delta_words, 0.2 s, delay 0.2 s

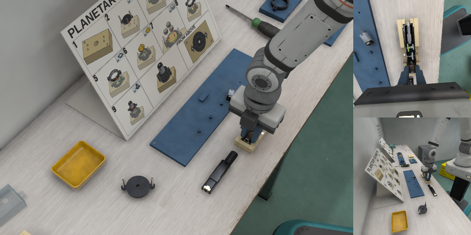R 199 922 625, 0 100 0, 82 0 -57, 16. Base. Camera 955, 3 81 59, 100 -3 0

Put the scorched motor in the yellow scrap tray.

R down 1 close 8 B500500500
